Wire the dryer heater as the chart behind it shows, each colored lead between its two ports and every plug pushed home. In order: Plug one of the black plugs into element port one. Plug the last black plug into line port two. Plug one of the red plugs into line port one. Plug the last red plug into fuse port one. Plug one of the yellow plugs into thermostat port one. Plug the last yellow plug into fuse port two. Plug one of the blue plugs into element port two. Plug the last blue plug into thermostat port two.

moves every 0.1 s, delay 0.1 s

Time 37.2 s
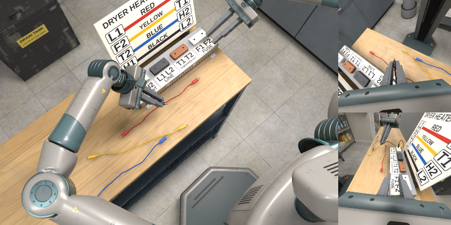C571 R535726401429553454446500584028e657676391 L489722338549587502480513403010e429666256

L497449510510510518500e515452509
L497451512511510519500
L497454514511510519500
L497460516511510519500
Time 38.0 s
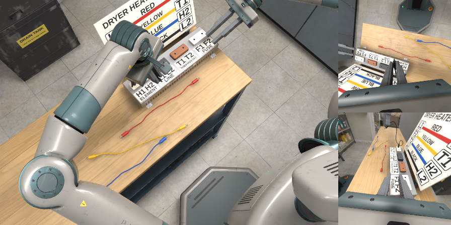C571 R535726401429553454446500584028e657676391 L487699350511598518450521416010e440641262

L500499528512511519500e517485516
L500505532512511519500
L502508535512511519500
L503512536512511519500
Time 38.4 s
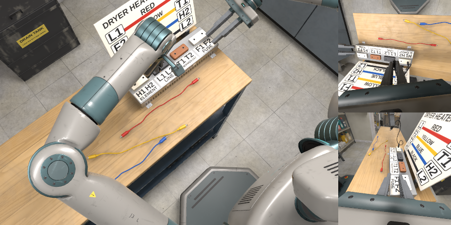C571 R535726401429553454446500584028e657676391 L487700359495596529437519425010e445637267

L505515537512511519500
L506520536512511519500
L506523533512511519500
L507526528512511519500
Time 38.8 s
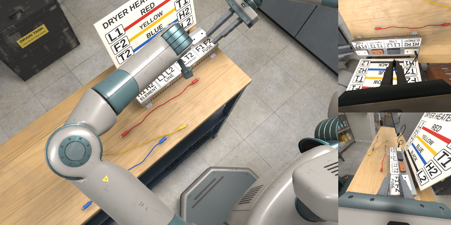C571 R535726401429553454446500584028e657676391 L489708373478587544423512437010e452637275

L507529522511510519500
L507533517510509517500
L505536512509508514500
L504535507507507511500
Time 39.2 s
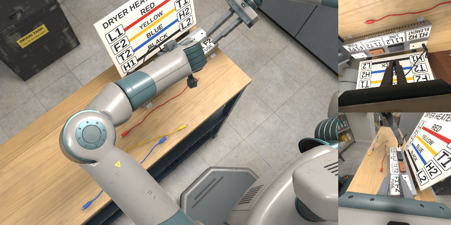C571 R535726401429553454446500584028e657676391 L491717379468577555416504445010e456641283

L502531503505505508500
L502522501504503506500
L501515500
L501507500502501502500
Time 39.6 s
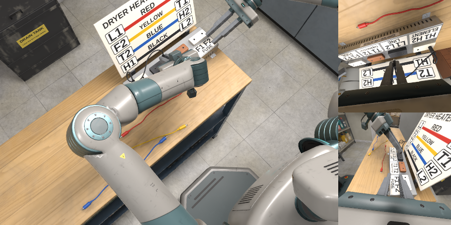C571 R535726401429553454446500584028e657676391 L492726380465571561414500449010e457646286

hold
hold
L500499498
hold
hold
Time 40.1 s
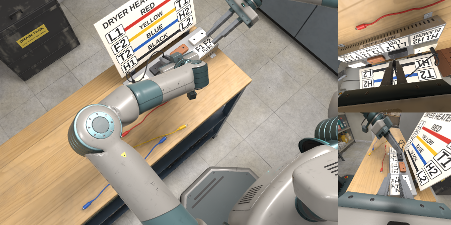C571 R535726401429553454446500584028e657676391 L492727380465571561413500450010e457647286

L500500499
L500502499
L499504500
L499505500e502502503
L500504500
L500503500
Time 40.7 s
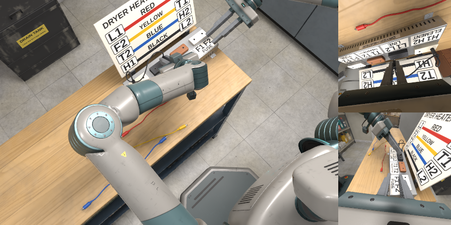C571 R535726401429553454446500584028e657676391 L492729381465571561414500450010e457648287

hold
hold
hold
hold
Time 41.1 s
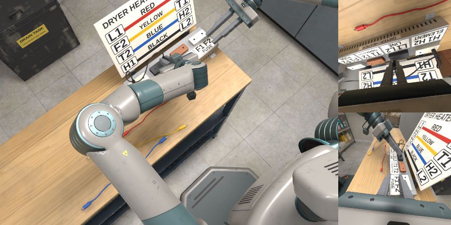C571 R535726401429553454446500584028e657676391 L492729381465571561413500450010e457648287

L500500499
L500501500
hold
L500502499
L500503499
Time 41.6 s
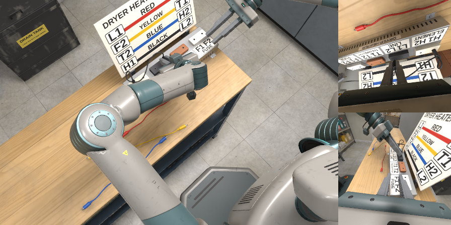C571 R535726401429553454446500584028e657676391 L492730381464571561414500450010e457648288

L500505499
L500506499
L500507499
L500508499
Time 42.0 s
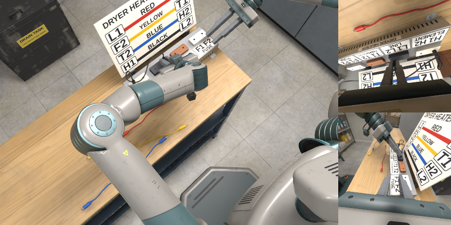C571 R535726401429553454446500584028e657676391 L492731381464570562414500450010e457649288

L500509499
L500509500
L500509500
hold
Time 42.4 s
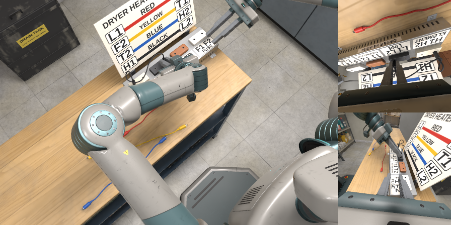C571 R535726401429553454446500584028e657676391 L492732381464570562414500450010e457650289

hold
hold
L500507500
L500508500
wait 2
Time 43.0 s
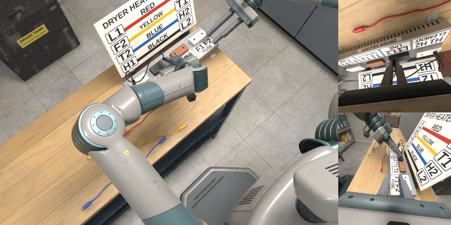C571 R535726401429553454446500584028e657676391 L492732381464569562414500450010e457650289

L500507500
L500505500
L500503500
L500500500
L500498500
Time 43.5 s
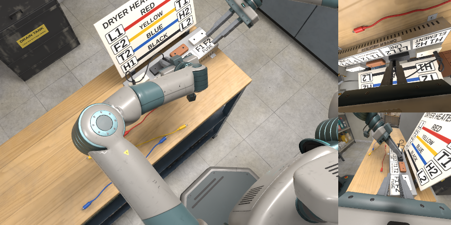C571 R535726401429553454446500584028e657676391 L492732381464570562414500450010e457650289

L500497500
hold
hold
hold
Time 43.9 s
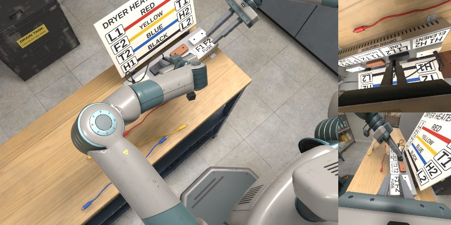C571 R535726401429553454446500584028e657676391 L492732381464571561414500450010e457650288

L500498499501500500516
L500499499
hold
hold
L501498497500500499500
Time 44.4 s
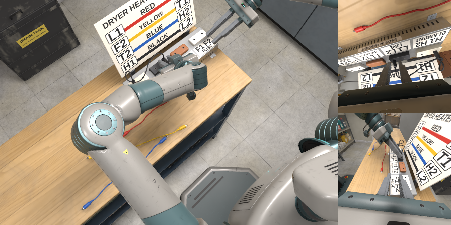C571 R535726401429553454446500584028e657676391 L492732381464571561414500450026e457650288

L503495494
L505489490500498497500
L507484485499497496500
L509481482499494493500
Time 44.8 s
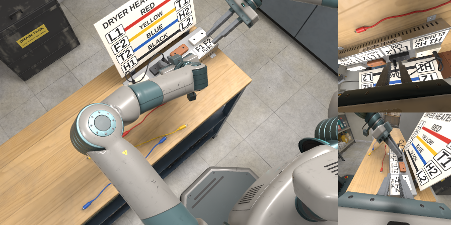C571 R535726401429553454446500584028e657676391 L493730379465572560414502448026e457648287

L511482481498492490500
L513489483497490487500
L515496485497488484500
L515501487497486482500
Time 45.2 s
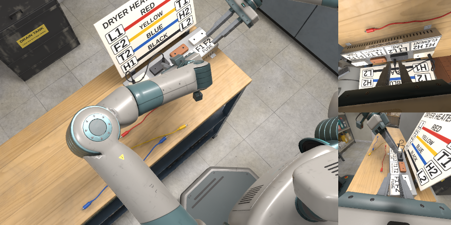C571 R535726401429553454446500584028e657676391 L497725374469578555421511440026e456646285

L515502489497485481500
L514502490496485480500
L513502491496485480500
L512503492496485480500
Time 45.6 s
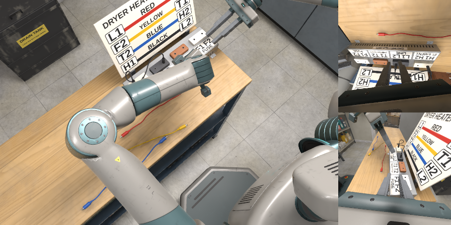C571 R535726401429553454446500584028e657676391 L501726371477585548434523428026e453649284

L511503493497485480500
L510502494497485480500
L510502494496485480500
L510502495496485480500
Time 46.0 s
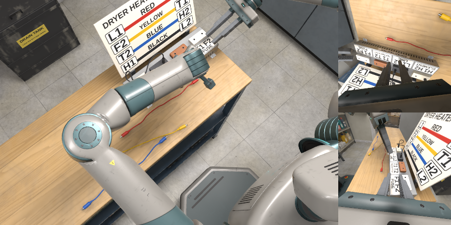C571 R535726401429553454446500584028e657676391 L505727369491591540457533416026e450654283

L510502495496485480500
L510502495497485480500
L509501495497485480500
L510501495497485480500
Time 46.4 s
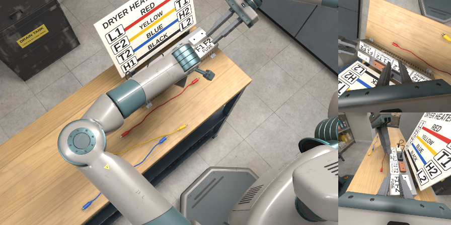C571 R535726401429553454446500584028e657676391 L508728368504593536478536410026e447660281

L510501496496485480500e490518493
L511502496496485480500
L510503497496485480500
L510506497497485480500
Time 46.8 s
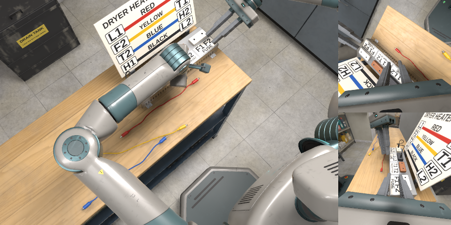C571 R535726401429553454446500584028e657676391 L512729367521592534505534406026e443666279

L510507498497484480500
L511510498497485480500
L510512499497485480500
L510514499497485480500
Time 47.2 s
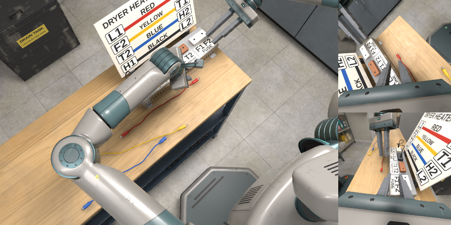C571 R535726401429553454446500584028e657676391 L515732367533588535526527407026e439675275

L510515499496485480500
L509516499496485481500
L509517500497486481500
L509516500498487483500
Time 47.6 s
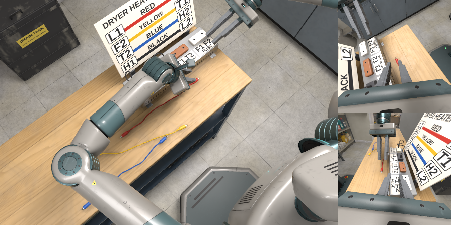C571 R535726401429553454446500584028e657676391 L518737367546581538546515412026e437686272

L507514500498488485500
L506510500498491488500
L505508500498493490500
L503505500499495493500
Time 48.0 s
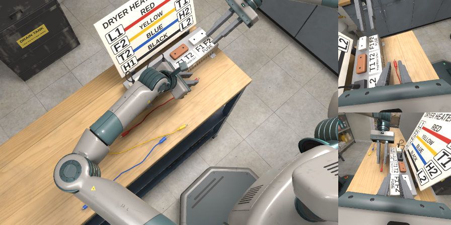C571 R535726401429553454446500584028e657676391 L520742367554573542559503419026e436694269

L502503499500496495500
L501501499
hold
L501500499500500500500
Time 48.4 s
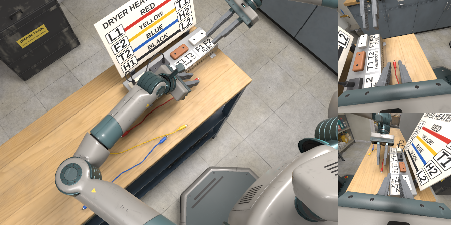C571 R535726401429553454446500584028e657676391 L521743367556571544562500422026e435697267

hold
L500499498
hold
hold
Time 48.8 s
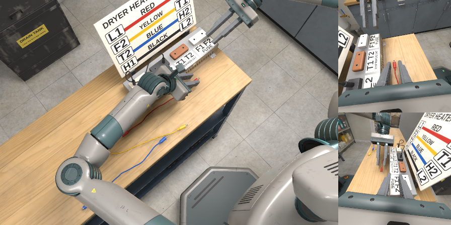C571 R535726401429553454446500584028e657676391 L521744367556571544562500421026e435696268

hold
L501501500
L502504501
L503508501500499500500
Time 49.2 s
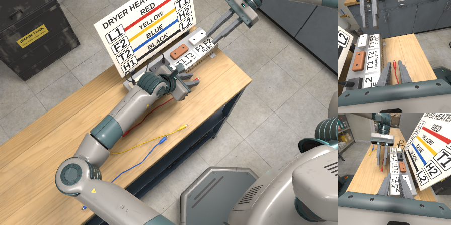C571 R535726401429553454446500584028e657676391 L521744368556571544562500421026e436697268

L503510501
L502511502
L501511502501499500500
L501510502
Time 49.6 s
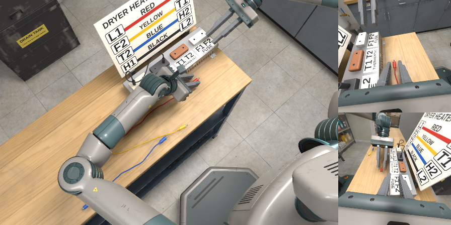C571 R535726401429553454446500584028e657676391 L522748369555571544563500422026e436699269

L502508501500499500500
L502505500500499500500
L501502500
hold
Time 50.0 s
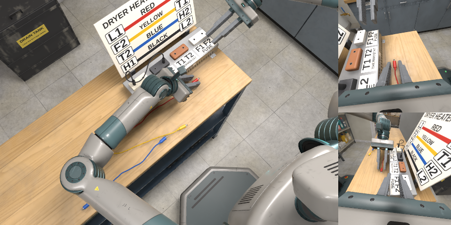C571 R535726401429553454446500584028e657676391 L522750369555571545563500423026e437700269

hold
L500499499500500500473
hold
hold
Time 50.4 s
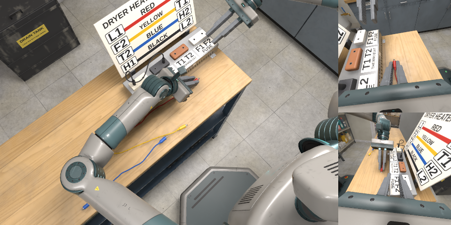C571 R535726401429553454446500584028e657676391 L522750369555571545564500423010e437701269

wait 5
L500497498e500495502
L500494498501501502500
L499488497501503504500
L498483496501504506500
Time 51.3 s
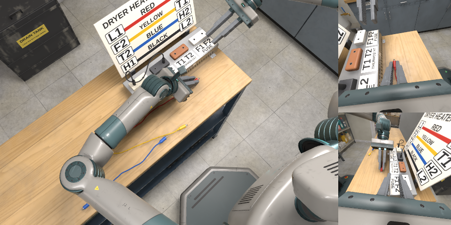C571 R535726401429553454446500584028e657676391 L522749369554571545563501422010e437698269

L496477496501506508500
L495473495501508510500
L493471495501510513500
L492472494502512516500
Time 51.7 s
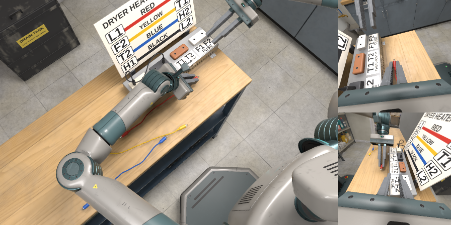C571 R535726401429553454446500584028e657676391 L521742368550575542557508418010e437689271

L492475494502513518500
L491477494502514519500
L490479494502515520500
L488480495502515520500
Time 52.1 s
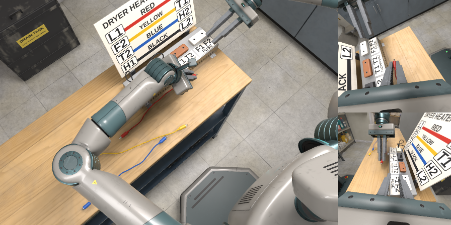C571 R535726401429553454446500584028e657676391 L518734367540584537542520411010e439677275

L486482496503514520500
L485483496503514520500
L485485496503514520500
L485486496502515520500
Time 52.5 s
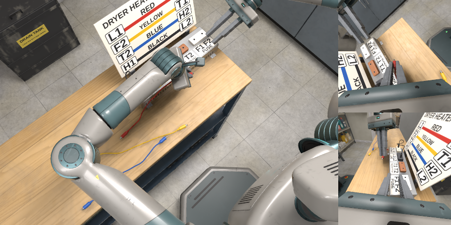C571 R535726401429553454446500584028e657676391 L513728366525591535518531407010e442667277

L486488497502515520500
L486489498502515520500
L486491499503514520500
L485491499503514520500
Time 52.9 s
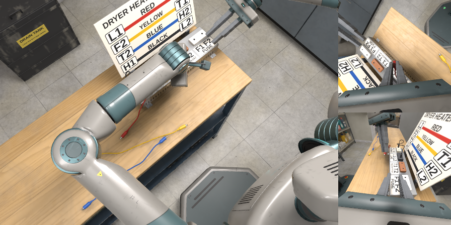C571 R535726401429553454446500584028e657676391 L508725366510594534494535406010e445659279

L484493499503514520500
L484494500502515520500
L483496501502515520500
L483497501502514520500
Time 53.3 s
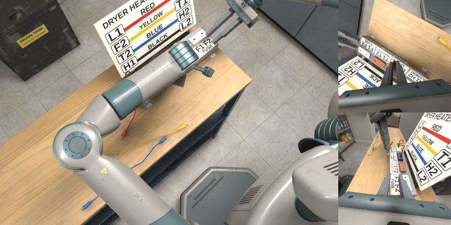C571 R535726401429553454446500584028e657676391 L504723366496593536474534410010e448653280

L482497502503514520500e509484503
L481497503503514520500
L480496504503515520500
L479496505503515520500
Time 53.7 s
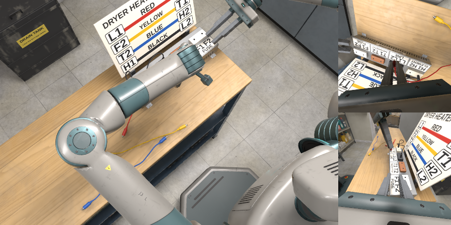C571 R535726401429553454446500584028e657676391 L497722368480589542449527418010e450648280

L479497506503514520500
L479497507503514520500
L480497508502514519500
L482497508502514519500
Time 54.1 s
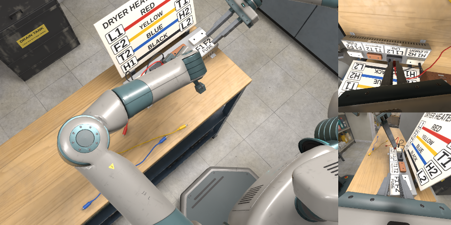C571 R535726401429553454446500584028e657676391 L491722370470582548434518427010e452645280

L485501508502512517500
L488506507502510515500
L490511506502508512500
L493513504502507509500
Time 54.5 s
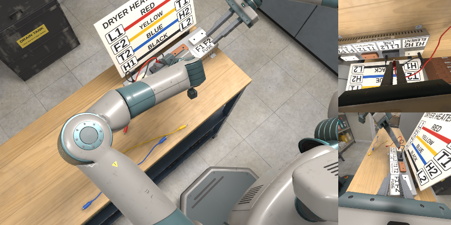C571 R535726401429553454446500584028e657676391 L486723373461574555421504438010e453644282

L495511502501505506500
L497507500501504504500
L498504499
hold
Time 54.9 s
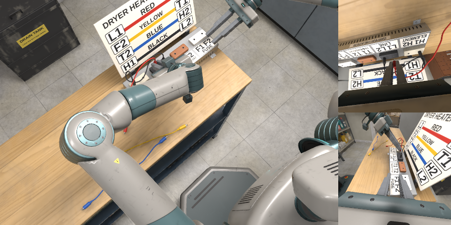C571 R535726401429553454446500584028e657676391 L484727374460571558418500443010e453646282

hold
hold
hold
L500500499
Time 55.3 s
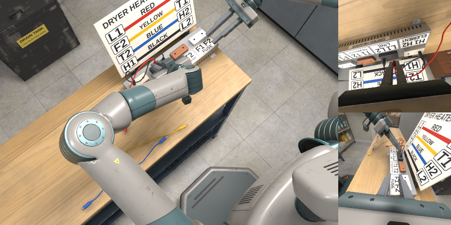C571 R535726401429553454446500584028e657676391 L484727374460571558418500443010e453647282

L499502499
L499504499
L499505498
L499504498
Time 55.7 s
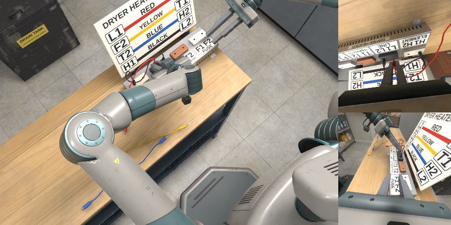C571 R535726401429553454446500584028e657676391 L484728374460571558418500443010e453647283

L499504498
L499502499
hold
hold
